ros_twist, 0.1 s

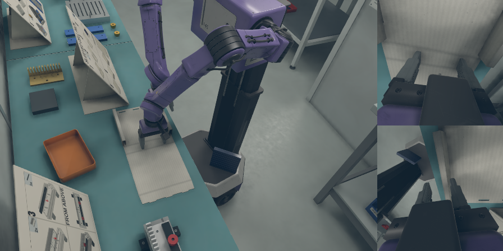R 374 59 908, -18 4 -98, 96 -20 -19, 41. L 485 155 865, 0 0 -100, -98 20 0, 79. Base. Camera 848 800 1820, -42 -51 -75, -83 54 10

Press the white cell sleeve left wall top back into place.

right_twist: {linear: {x: 0.030, y: -0.010, z: -0.025}, angular: {x: -0.06, y: -0.23, z: 0.00}}
right_gripper: {position: 0.041}
left_twist: {linear: {x: 0.000, y: 0.000, z: 0.000}, angular: {x: 0.00, y: 0.00, z: 0.00}}
left_gripper: {position: 0.079}
cmd_vel: {linear: {x: 0.000, y: 0.000}, angular: {z: 0.00}}
